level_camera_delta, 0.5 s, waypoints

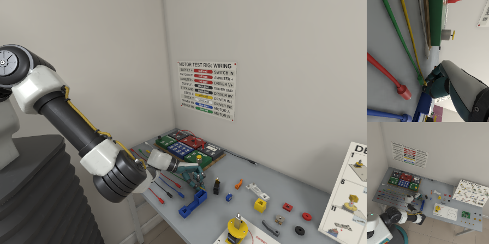R 35 567 579, 51 65 -56, 74 0 67, 1, tips 13 35 125, 16 56 127, 6 44 74, -10 40 65, -21 39 59. Base. Camera 580, -3 41 91, 100 7 0

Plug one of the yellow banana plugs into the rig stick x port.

R500503498500500502499t503510497i502488496m500500494r500500494l501500495 B500500500
